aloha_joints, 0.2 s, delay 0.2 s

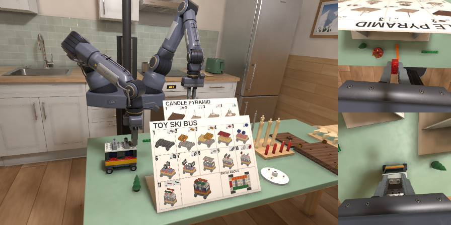R joints -7 74 31 70 -57 63 -39, 538 34 884, 0 0 -100, 99 10 0, 30. L joints 25 7 2 127 -29 41 4, 310 341 999, 1 0 -100, 10 -100 0, 14. Torso joints 595. Base. Camera 1311 12 1298, -92 20 -34, 18 98 6
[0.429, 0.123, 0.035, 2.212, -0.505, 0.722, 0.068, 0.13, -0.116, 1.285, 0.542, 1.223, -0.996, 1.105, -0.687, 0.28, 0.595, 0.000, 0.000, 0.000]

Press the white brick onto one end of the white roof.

[0.429, 0.126, 0.035, 2.210, -0.505, 0.723, 0.069, 0.00, -0.113, 1.300, 0.534, 1.218, -1.002, 1.093, -0.688, 0.00, 0.595, 0.000, 0.000, 0.000]
